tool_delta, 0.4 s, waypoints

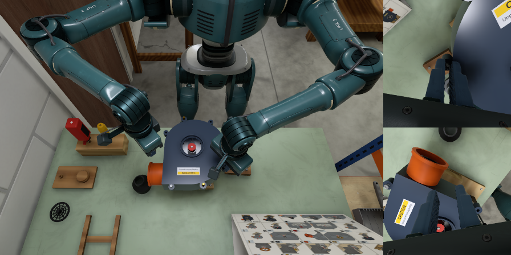R -128 574 260, 0 100 0, -64 0 77, 24. L 100 633 228, 0 100 1, -64 -1 77, 8. Base. Camera 1635, -1 87 50, 100 1 0

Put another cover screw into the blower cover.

R500500500 L500499500501500500515 B500500500
